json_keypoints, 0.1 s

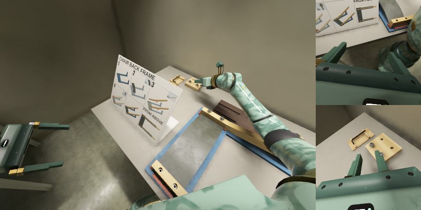R 649 -417 103, 83 14 -54, 11 -99 -9, 34. L 368 251 172, 12 -79 -61, -99 -6 -11, 110. Base. Head -14 49. Camera 166 -19 512, 64 -16 -75, -25 -97 0
{"right": {"points": [549.6, -434.2, 168.2, 646.1, -389.9, 106.0, 652.2, -443.7, 100.9]}, "left": {"points": [353.9, 345.4, 244.7, 303.2, 247.0, 164.9, 432.2, 254.9, 179.1]}, "base": [0.0, 0.0, 0.000], "head": [-0.248, 0.851]}

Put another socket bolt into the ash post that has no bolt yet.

{"right": {"points": [583.5, -430.6, 160.1, 679.3, -389.4, 94.9, 684.8, -443.4, 91.5]}, "left": {"points": [353.8, 345.5, 244.6, 303.1, 247.0, 164.9, 432.1, 254.9, 179.1]}, "base": [0.1, -0.1, 0.000], "head": [-0.249, 0.851]}
